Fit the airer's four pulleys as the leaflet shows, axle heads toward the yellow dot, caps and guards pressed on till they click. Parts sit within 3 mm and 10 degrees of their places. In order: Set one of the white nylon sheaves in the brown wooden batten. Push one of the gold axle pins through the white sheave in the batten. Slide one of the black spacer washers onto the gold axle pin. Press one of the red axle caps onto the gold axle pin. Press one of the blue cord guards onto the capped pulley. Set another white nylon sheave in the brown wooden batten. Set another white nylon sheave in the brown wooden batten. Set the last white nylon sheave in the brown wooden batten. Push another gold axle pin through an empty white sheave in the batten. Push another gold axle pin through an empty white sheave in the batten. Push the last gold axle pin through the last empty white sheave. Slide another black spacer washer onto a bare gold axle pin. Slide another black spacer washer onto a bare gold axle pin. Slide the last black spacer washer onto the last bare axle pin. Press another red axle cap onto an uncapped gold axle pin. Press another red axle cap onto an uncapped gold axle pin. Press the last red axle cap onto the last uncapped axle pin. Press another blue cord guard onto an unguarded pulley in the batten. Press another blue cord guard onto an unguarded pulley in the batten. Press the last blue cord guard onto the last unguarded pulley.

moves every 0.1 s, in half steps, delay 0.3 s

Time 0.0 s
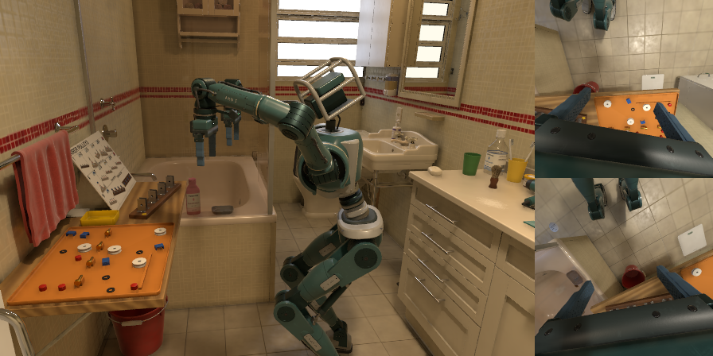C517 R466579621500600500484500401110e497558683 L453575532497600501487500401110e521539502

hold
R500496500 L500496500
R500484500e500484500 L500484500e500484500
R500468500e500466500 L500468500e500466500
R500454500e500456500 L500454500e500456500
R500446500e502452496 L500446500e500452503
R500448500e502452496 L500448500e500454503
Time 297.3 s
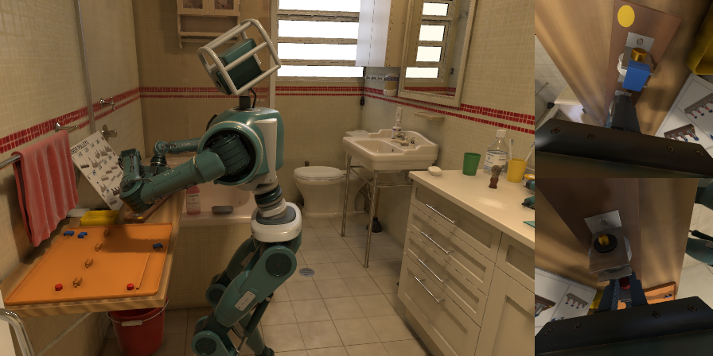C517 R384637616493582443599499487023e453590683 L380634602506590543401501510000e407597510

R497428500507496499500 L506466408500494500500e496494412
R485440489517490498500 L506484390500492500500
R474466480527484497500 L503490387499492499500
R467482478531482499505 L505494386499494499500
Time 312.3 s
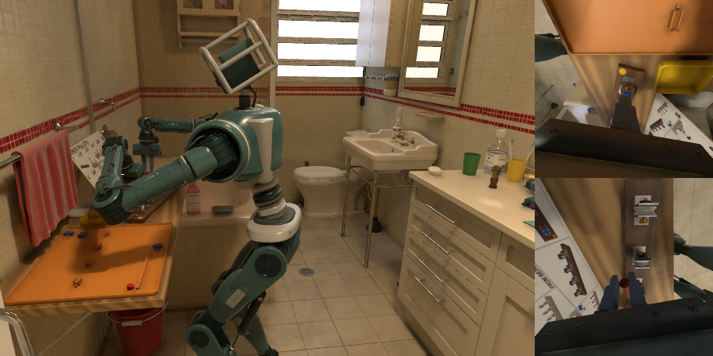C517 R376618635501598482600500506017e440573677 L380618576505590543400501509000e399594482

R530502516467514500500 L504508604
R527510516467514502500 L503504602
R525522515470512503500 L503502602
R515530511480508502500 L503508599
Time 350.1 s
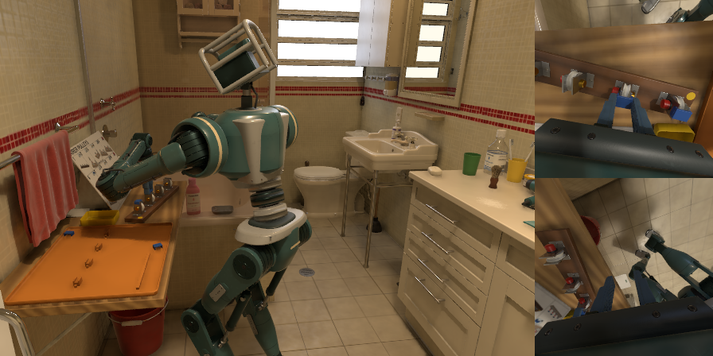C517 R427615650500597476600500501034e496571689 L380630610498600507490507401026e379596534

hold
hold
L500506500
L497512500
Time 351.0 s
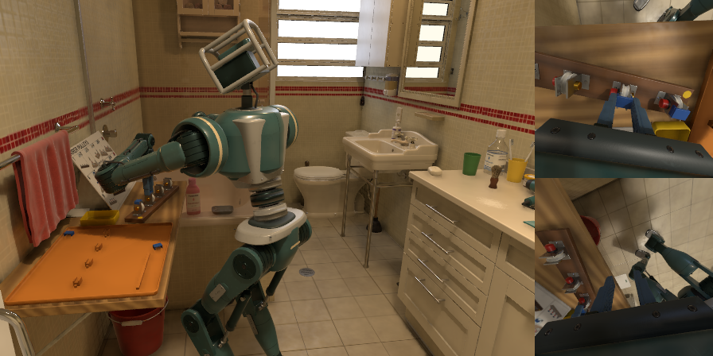C517 R428615650500597476600500501034e496570689 L380631609497600501490500400026e378591536

L497506500
L497498500
R499500501
hold
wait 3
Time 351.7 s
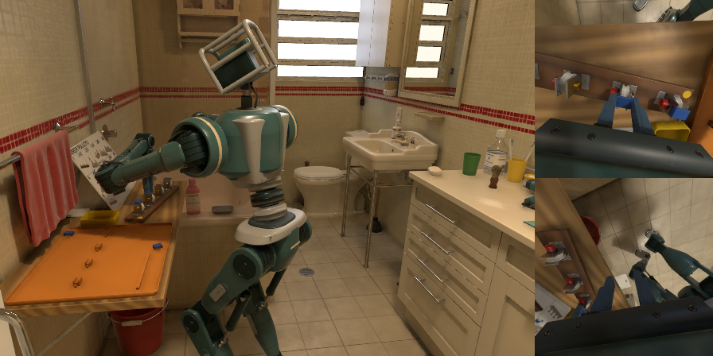C517 R427615650500597476600500501034e496571689 L380631609497600501490500400026e378592536

L497498500500500500516
hold
hold
hold
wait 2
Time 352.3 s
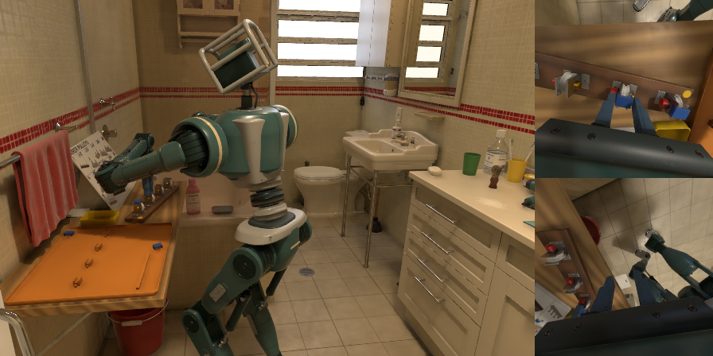C517 R427615650500597476600500501034e496571689 L380631609497600501490501400035e378591536

L500490500e496490501
L500476500e490472501
L495460483500500500475e482460483
L489452448e474450450
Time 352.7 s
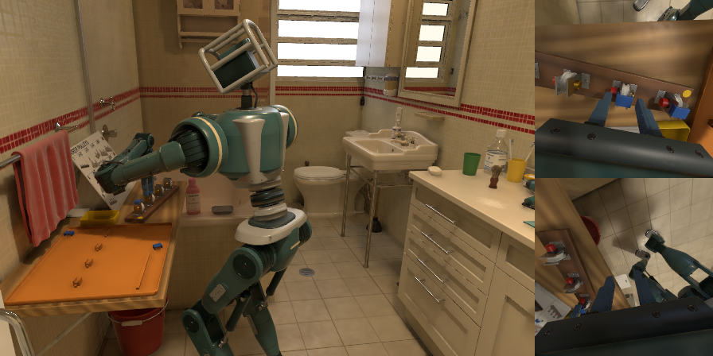C517 R427615650500597476600500501034e496571689 L380631609497600501490500400042e378591536

L483458418e476460419
L478470401
L476480392
L475484388
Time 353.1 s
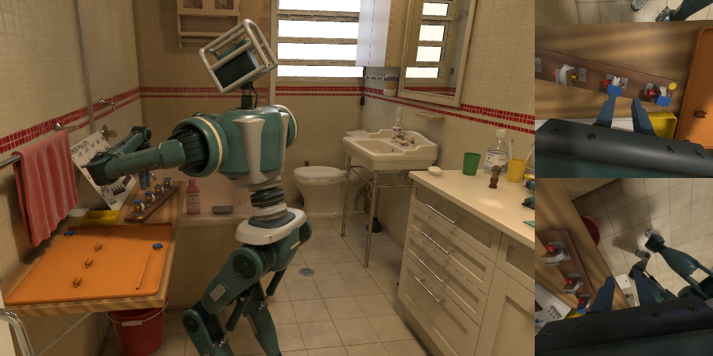C517 R427615650500597476600500501034e496571689 L378622602497600501490501400023e374584531

L475486385
L478488386
L481490404
L487490434
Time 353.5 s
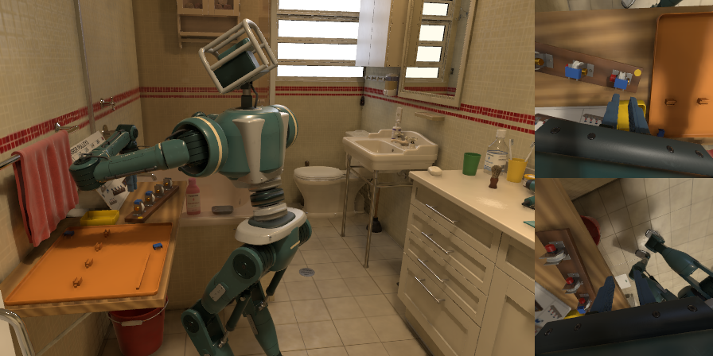C517 R427615650500597476600500501034e496570689 L373618580497600501490501400017e373580509

L493494466
L496498487
hold
L500500500
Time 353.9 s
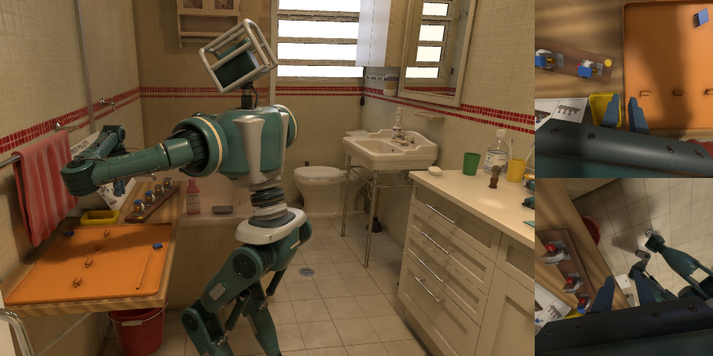C517 R427615650500597476600500501034e496570689 L370615562497600501490501400017e377577489

hold
B499502502
B496507511
B492514525
B487521538
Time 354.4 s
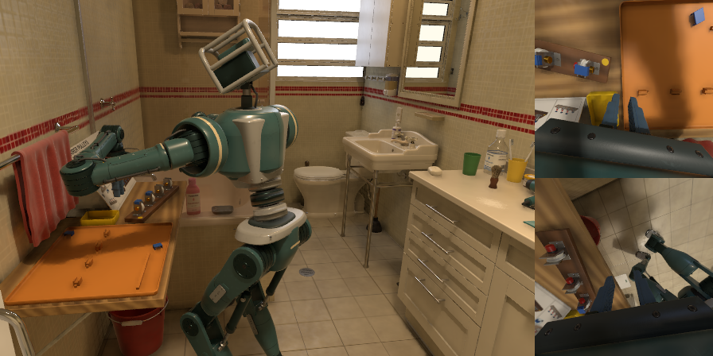C517 R427615650500597476600500501034e496570689 L369615561497600501490500400017e378576488

B483526547
B480530554
B479532558
B479533560
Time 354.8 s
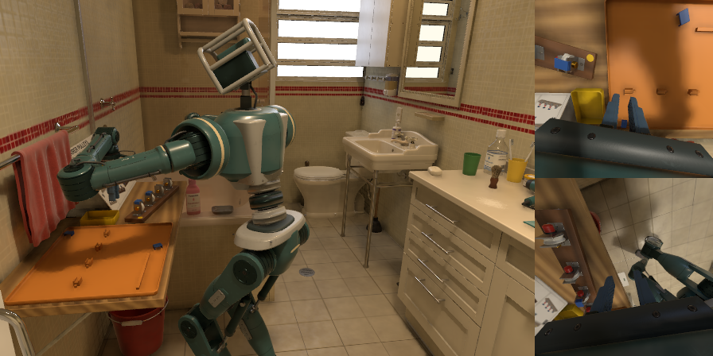C517 R421615640502597476600500508034e488570683 L369615547497600500497500400017e382576475

B479531557
B481528551
B485523543
B489517532
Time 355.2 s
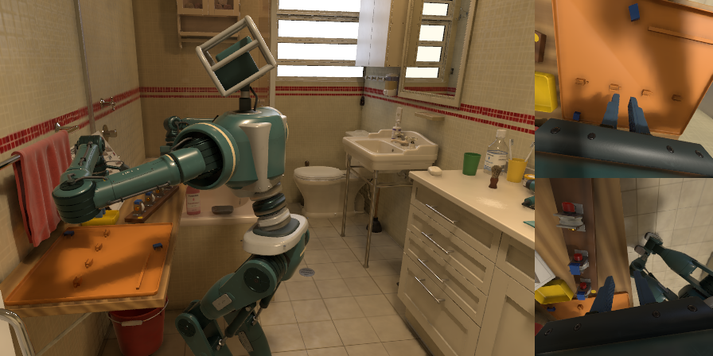C517 R409615611506597476597500525034e467570664 L373615511497600500514500401017e398576441

B494510519
hold
hold
hold
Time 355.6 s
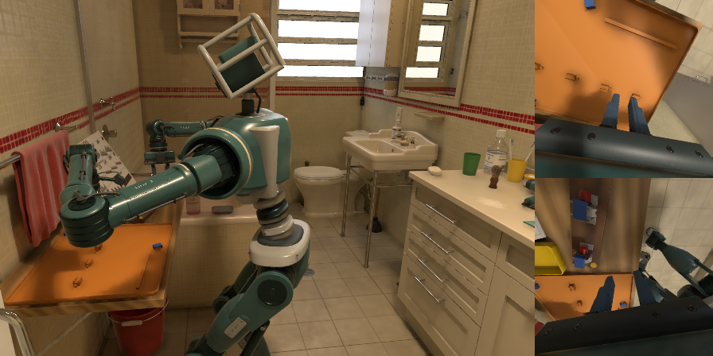C517 R403615587509597478593500537034e453570648 L381615483497600500526501404017e415576418

hold
hold
hold
hold
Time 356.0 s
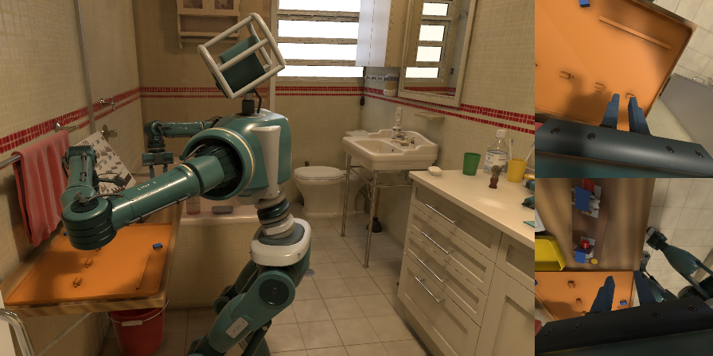C517 R402615586509597478592500538034e452570647 L381615482497600500527500404017e416576416

R502504485501500501500
R506508465504498502500
R512518435507496502500
R515524414508496503500
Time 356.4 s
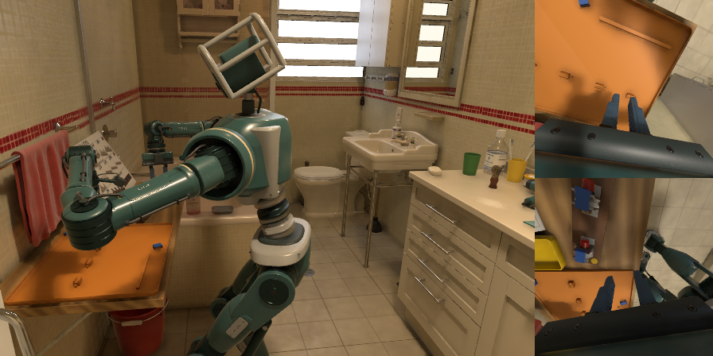C517 R402615585509597478592500538034e452570647 L381615481497600500528500404017e416576416

R518528403510496505500
R520528399510496505500
R521526398510496505500
R518526398510496505500
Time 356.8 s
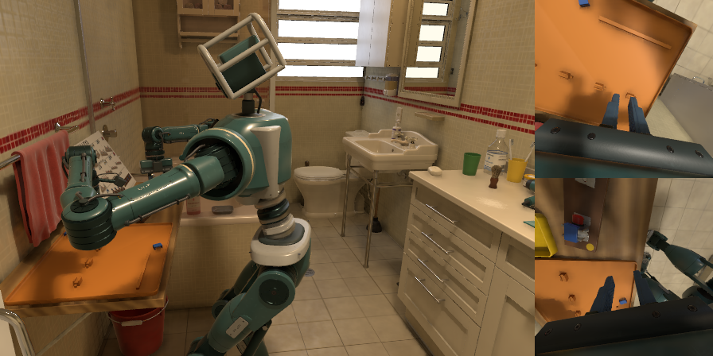C517 R405619570507598483591500540034e445572641 L381615481497600500528500404017e416576416

R517528396510496505500
R517530396510496505500
R520528396508496506500
R519530402508496506500
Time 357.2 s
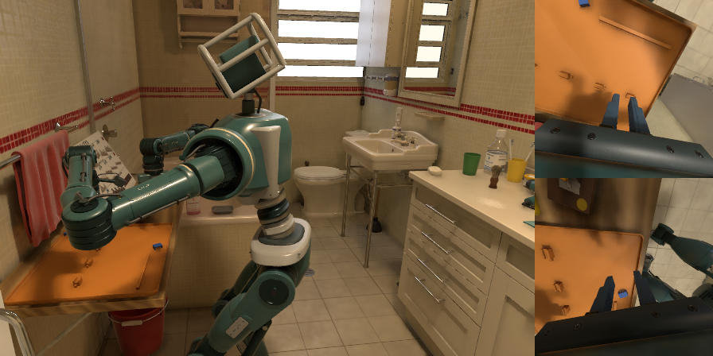C517 R409625549504599491590500543034e432575627 L381615481497600500528500404017e416576416

R514542420507496505500
R509554444505498503500
R504548472
R500530492
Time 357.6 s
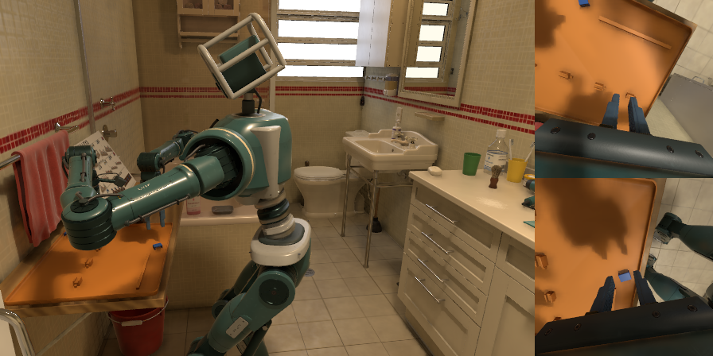C517 R413632527501600498589500546034e422578605 L381615481497600500528500404017e416576416

R500514500
R499506501
R499502501
hold
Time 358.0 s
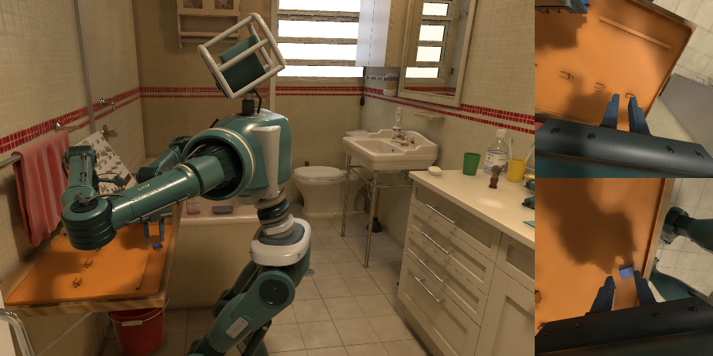C517 R414641522500600500589500546034e421582596 L381615481497600500528500404017e416576416

R500500500
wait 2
R501502501500494500500
R503506506500490500500
R502510509500486500500
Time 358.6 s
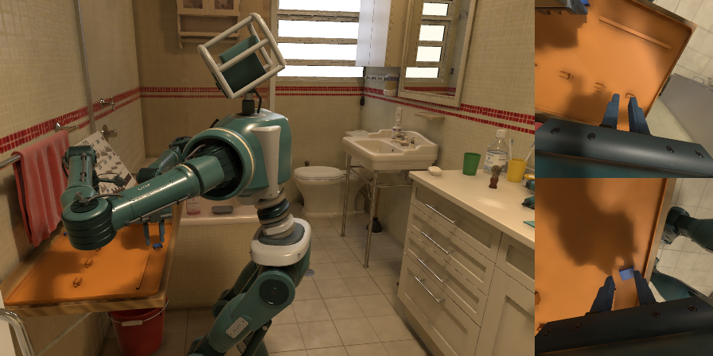C517 R414641522500600500589500546034e421583597 L381615481497600500528500404017e416576416

R502516509500486500500
R503520506500490500500
R500520503
R500512500
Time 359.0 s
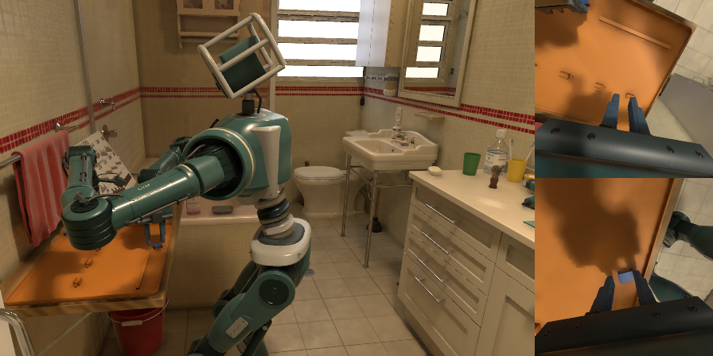C517 R414643523500600500585500553034e421583597 L381615481497600500528500404017e416576416

hold
hold
R500500500500500500483
hold
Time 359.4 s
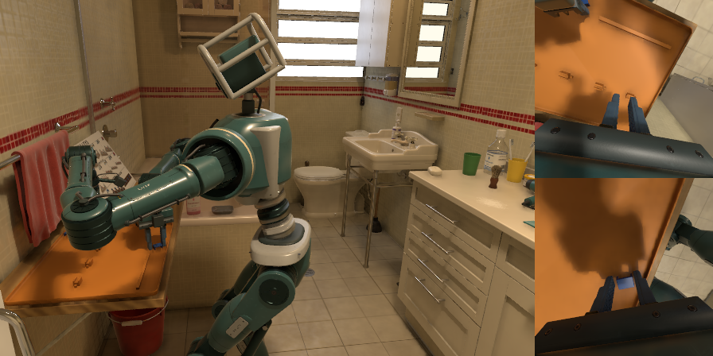C517 R414646524500600500583500556034e422584598 L381615481497600500528500404017e416576416

hold
hold
hold
hold
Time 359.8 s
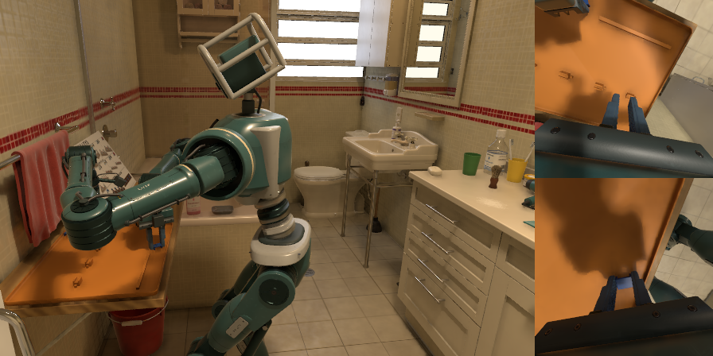C517 R414646524500600500583500556026e422584598 L381615481497600500528500404017e416576416

R497486500
R497468503
R495446515500496500500
R491436532501492499500e497456530
R484448563503486497500
R478470589504480496500
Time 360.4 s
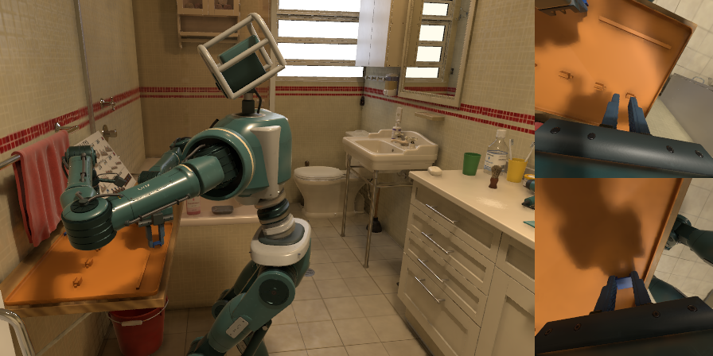C517 R414643524500600500583500556026e421583598 L381615481497600500528500404017e416576416

R475482601505478493500
R473484602506478495500
R473486602506478495500
R475488601506478495500
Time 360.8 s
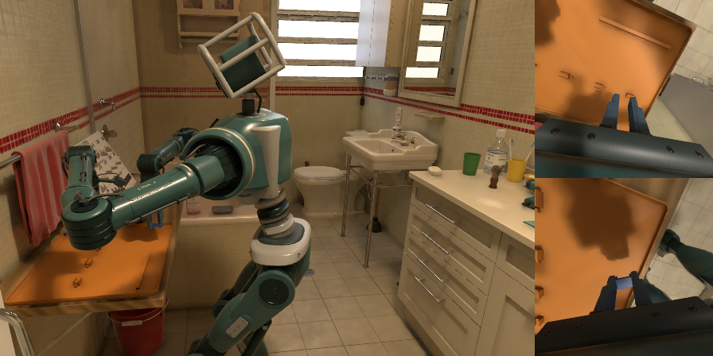C517 R411632536501600501577498564026e423575609 L381615481497600500528501404017e416576416

R472488600504478496500
R473488602506478497500
R473486602507478496500
R476486602507476496500
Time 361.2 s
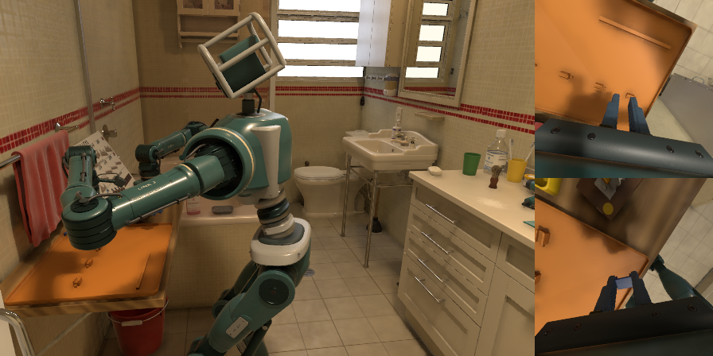C517 R405629558505600505565493575026e430571624 L381615481497600500528500404017e416576416

R476486602507476496500
R475484603506478497500
R473482602506478497500
R473482602506476497500
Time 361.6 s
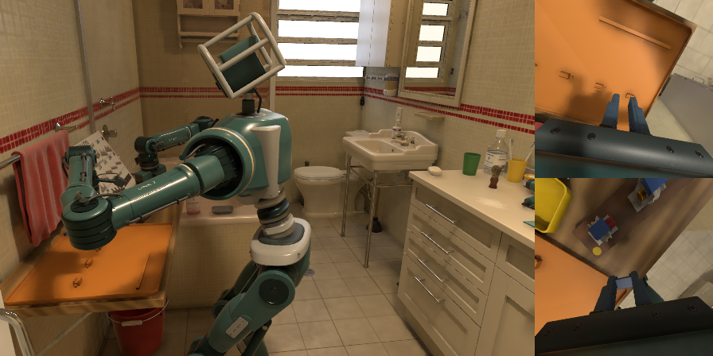C517 R399626580506599510551488585026e438567635 L381615481497600500528500404017e416576416

R475482603507476499500
R473482605507478499500
R472484603509478498500
R472488598507478499500
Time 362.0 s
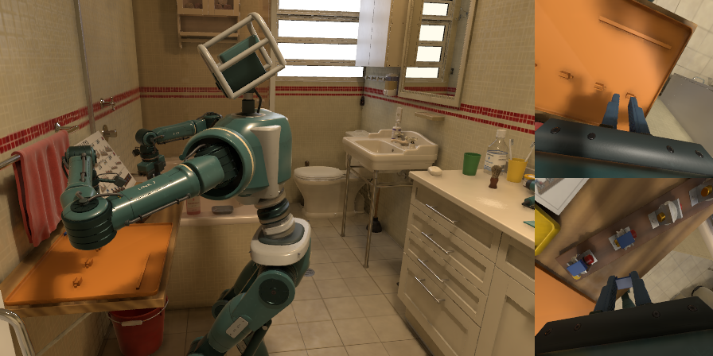C517 R393623603506599515536484592026e446564643 L381615481497600500528500404017e416576416

R476506584506480500500
R482528567506484500500e507500507
R489538539504490499500e504506502
R496534514
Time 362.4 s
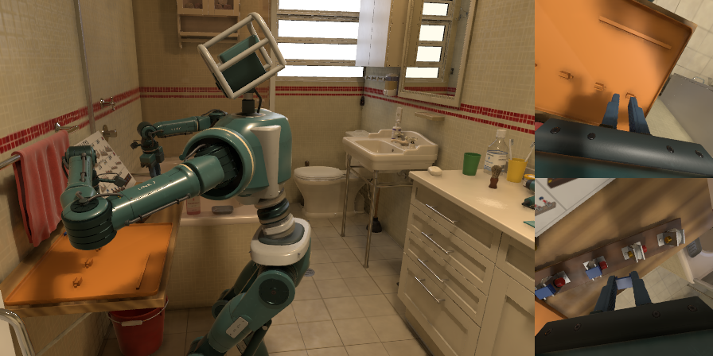C517 R387619625504598521520478596026e451562646 L381615481497600500528500404017e416576416

R500522500
hold
hold
hold
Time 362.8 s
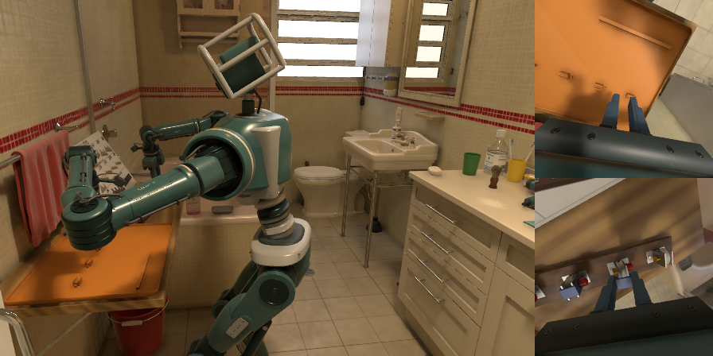C517 R385626634503597524513476596026e452564647 L381615481497600500528500404017e416576416

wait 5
R499506501
R499514501
R499514501
R500510503499500501500
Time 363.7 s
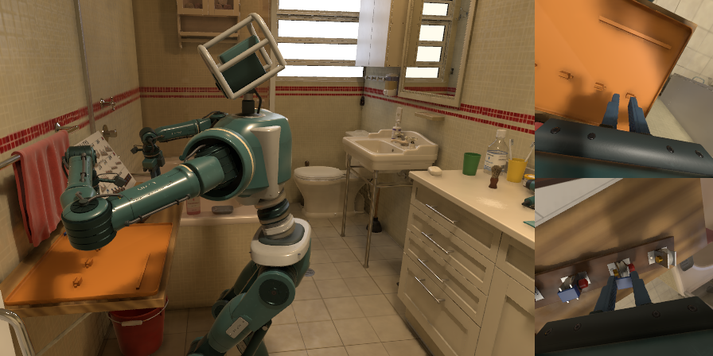C517 R385627634503597524513476596026e452564647 L381615481497600500528500404017e416576416

R498506504497498503500
R498502507491500502500
R498502504483500502500
R500502503473500503500
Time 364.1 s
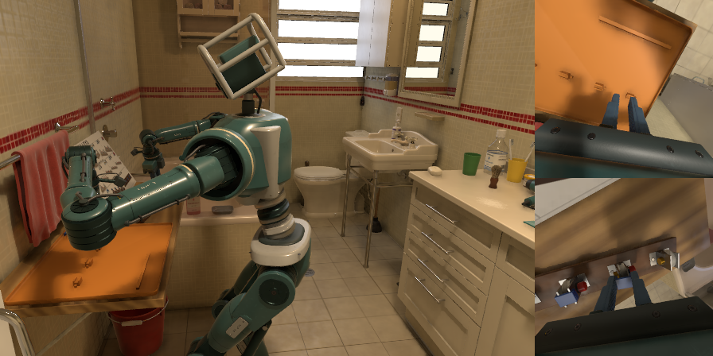C517 R385629634503597524513476596026e452565647 L381615481497600500528500404017e416576416

R501502501471500504500
R501502501476500503500
R500506500486500502500
R500510497
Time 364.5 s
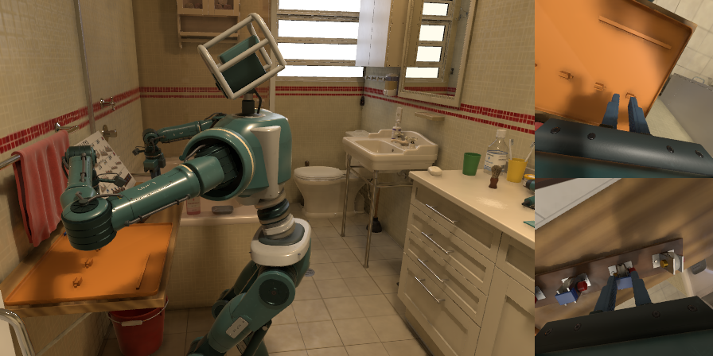C517 R384630635501599512513488599026e454566649 L381615481497600500528500404017e416576416

R500508497
hold
hold
R500508500
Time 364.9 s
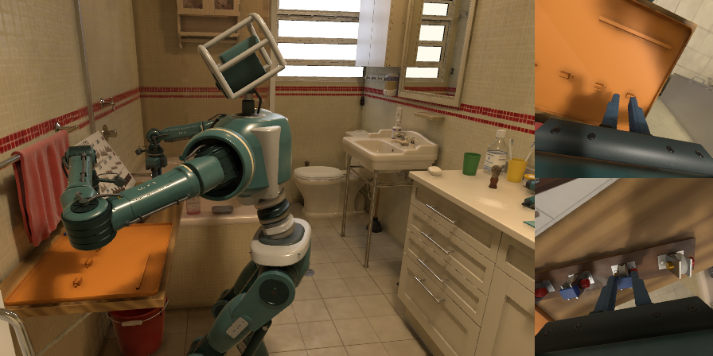C517 R385631635499600500513500599026e457568650 L381615481497600500528500404017e416576416

R500514500
R499514501
R497516500
hold
hold
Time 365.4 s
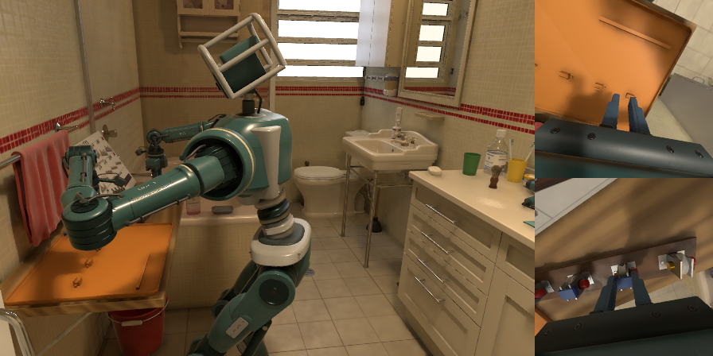C517 R385631635499600500513500599026e457568650 L381615481497600500528501404017e416576416

hold
R497508500
R496500498
hold
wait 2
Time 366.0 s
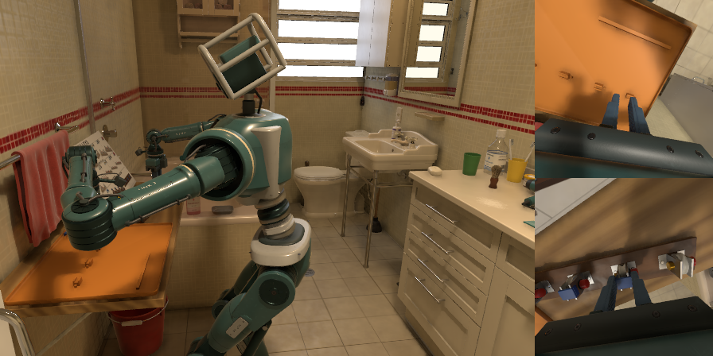C517 R385631635500600500513500599026e457568650 L381615481497600500528500404017e416576416

hold
hold
R496496498
hold
hold
R496494498
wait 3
R497494500499500501516
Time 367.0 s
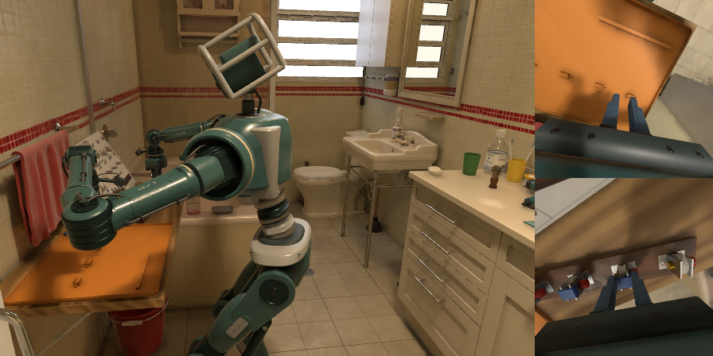C517 R385631635500600500513500599026e457568650 L381615481497600500528500404017e416576416

hold
hold
hold
R500500500
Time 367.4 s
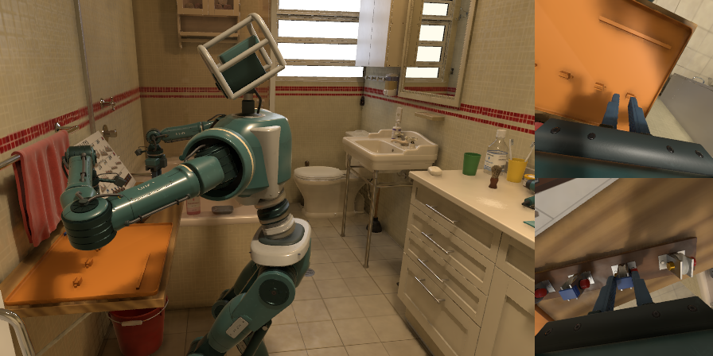C517 R384631635500600499513501599033e457568650 L381615481497600500528500404017e416576416

R499484499
R496466493501500501494
R483460467503498506500
R468466437502498511500
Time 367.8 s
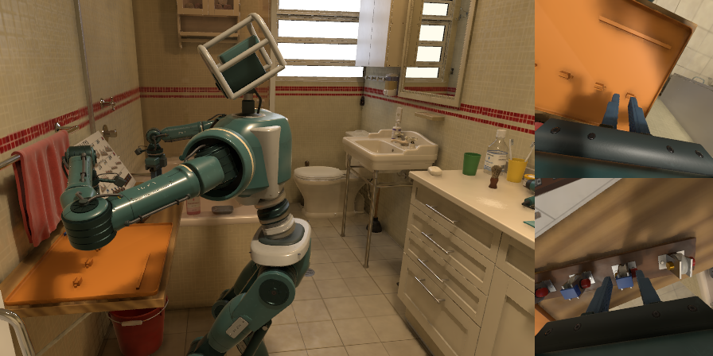C517 R384630635500600499513501599042e457568650 L381615481497600500528500404017e416576416

R454484415502498517500
R446502406500496518500
R442510402502496520500e454500466
R442510402502496520500
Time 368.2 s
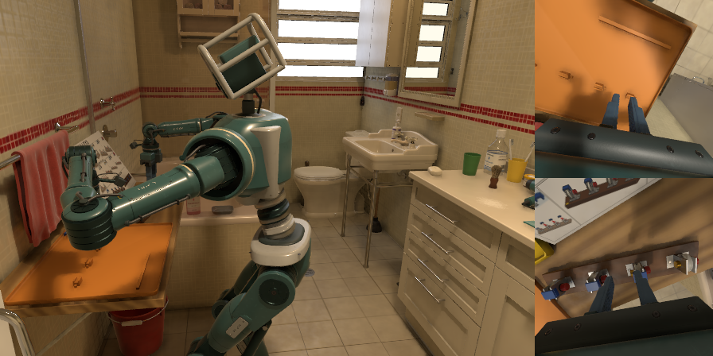C517 R379623626493600501512500599036e454565649 L381615481497600500528500404017e416576416

R444510402502496520500
R449512404502496520500
R449512401500496521500
R449512398500498521500
